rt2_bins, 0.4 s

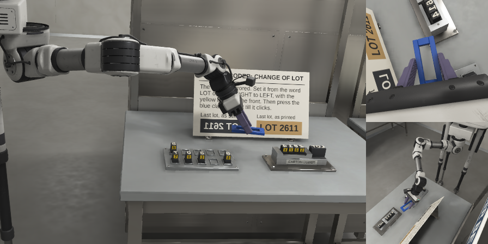R 907 -117 97, 54 -20 -82, -35 -94 0, 45. Base. Camera 357 -1301 571, 26 90 -34, 97 -25 7

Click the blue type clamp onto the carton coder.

0 189 87 133 128 129 153 186 128 128 128
